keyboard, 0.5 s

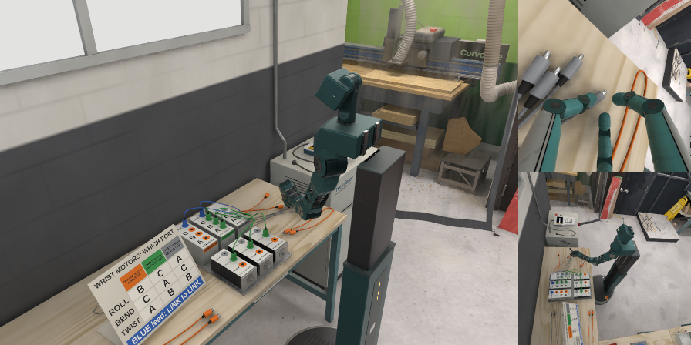R 212 1220 1817, 62 74 25, 66 -33 -68, 28, tips 0 -22 153, 19 11 152, -19 11 152. Base. Camera 1252, -1 48 88, 100 2 0

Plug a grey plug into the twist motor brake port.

-
